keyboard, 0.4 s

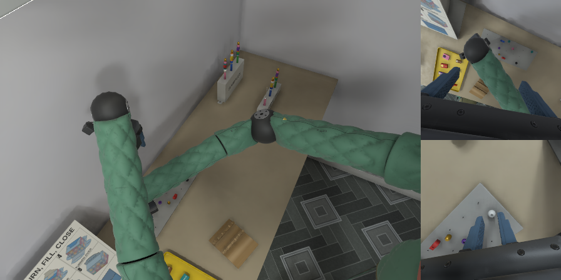R -273 1075 421, 1 100 0, -85 0 -52, 26. L -247 702 464, 0 100 0, 33 0 94, 110. Base. Camera 1123, -2 80 60, 100 2 0

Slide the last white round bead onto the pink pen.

R> a1 f2 L> d1 w1
